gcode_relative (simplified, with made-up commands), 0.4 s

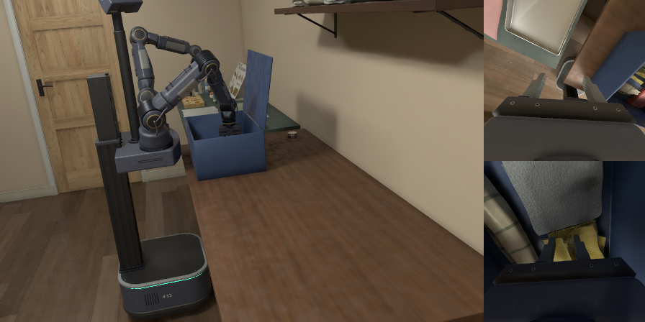R 435 -57 44, 0 0 -100, 99 -17 0, 35. L 348 331 287, 0 0 -100, 34 -94 0, 75. Base. Camera 76 -2141 711, 18 93 -33, 97 -22 -8

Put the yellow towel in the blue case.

T1 G91 G1 X-0.8 Y1.0 Z-6.8
